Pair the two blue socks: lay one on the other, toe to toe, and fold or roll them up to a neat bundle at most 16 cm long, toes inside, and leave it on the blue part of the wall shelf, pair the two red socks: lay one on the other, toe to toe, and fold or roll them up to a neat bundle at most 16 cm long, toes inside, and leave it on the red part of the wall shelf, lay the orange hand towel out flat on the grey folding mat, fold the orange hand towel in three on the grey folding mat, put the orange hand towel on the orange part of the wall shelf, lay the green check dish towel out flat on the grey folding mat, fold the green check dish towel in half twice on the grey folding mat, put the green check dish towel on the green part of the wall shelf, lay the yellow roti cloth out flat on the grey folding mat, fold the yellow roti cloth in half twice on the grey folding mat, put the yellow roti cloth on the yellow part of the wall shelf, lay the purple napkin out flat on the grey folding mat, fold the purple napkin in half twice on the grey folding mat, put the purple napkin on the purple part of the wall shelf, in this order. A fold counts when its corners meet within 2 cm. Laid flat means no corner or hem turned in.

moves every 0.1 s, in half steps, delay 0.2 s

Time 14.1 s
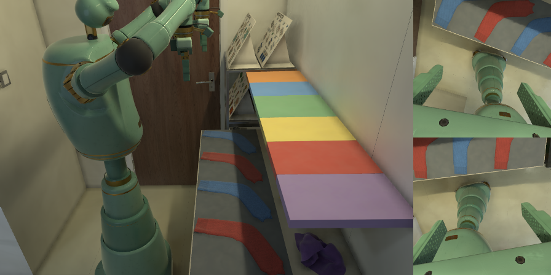C529 R479578513500600500509500400110e452545450 L493578612500600500510500400110e439539657

hold
R498500501
R497500502501502502500
R495502506504504502500
R491504509506506505500e499502498 L497498500
R488504514509508509500
R484504519510512510500e500502497
R481504521512514513500
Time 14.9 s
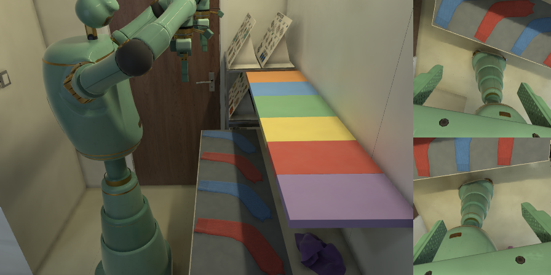C529 R477579516495600505503506400110e453546449 L493578612500600500510500400110e439540657

R477504526514516517500e499506496
R473504531517520520500e498506494
R470500537519526523500e500508493
R465494540521530529500e500510493
R461490545523532535500e500512493
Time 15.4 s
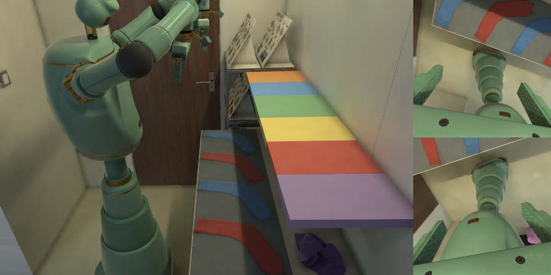C529 R471580524481596520484518403110e453548449 L493578612500600500510500400110e439539657

R461482548522536541500e501514494
R460474551521540546500e501514494
R462466554521542554500e501514492
R465454554520546562500
R470444554516548570500e500518493
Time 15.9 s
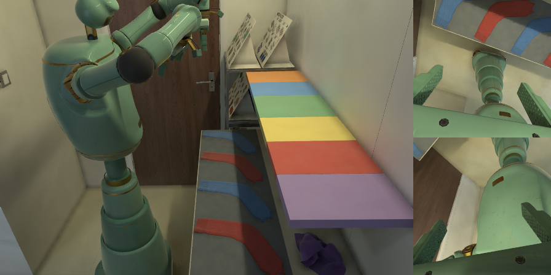C529 R460574537458576549443520420110e453551447 L493578612500600500510500400110e439539657

R479434552514550578500
R491422549511550588500e497516490
R506416543508548597500
R522416538505546607500
R542416531504544613500
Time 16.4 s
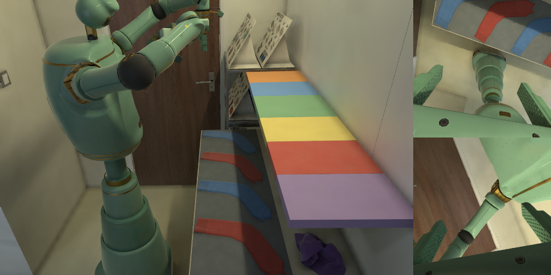C529 R457555551446530579417466456110e453555445 L493578612500600500510500400110e439539657

R561422523503540621500
R577432514501534628500
R592446505501530635500
R605466499503526638500
R615490492505522641500
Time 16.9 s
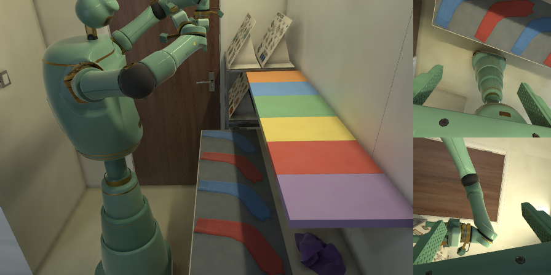C529 R478535557480476595503403476110e453560443 L493578612500600500510500400110e439539657

R617516488508518645500
R614544484508518645500
R607572485505520641500
R593596490502522636500
R572614497495524620500
